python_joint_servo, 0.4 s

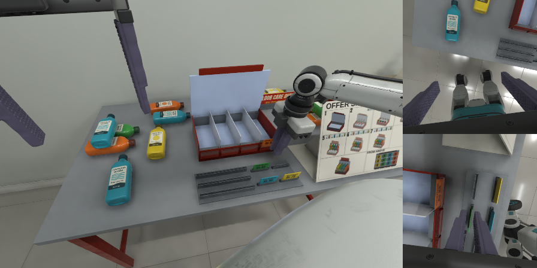R joints 104 95 -107 116 87 -87 132, 333 -463 118, 1 0 -100, -94 35 -1, 16. L joints 126 10 -85 82 125 -105 78, 373 -1 413, 0 0 -100, 0 -100 0, 128. Torso joints 354. Base. Head -30 43. Camera 142 -42 548, 63 -37 -68, -50 -87 0
right.servo_j([1.820, 1.653, -1.875, 2.021, 1.522, -1.525, 2.296])
right.gripper.move(0.016)
left.servo_j([2.205, 0.179, -1.479, 1.429, 2.180, -1.833, 1.363])
left.gripper.move(0.128)
torso.move(0.354)
base.move(0.000, 0.000, 0.000)
head.move(-0.524, 0.752)

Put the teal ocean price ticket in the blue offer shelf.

right.servo_j([1.858, 1.731, -1.966, 2.245, 1.466, -1.512, 2.450])
head.move(-0.525, 0.752)
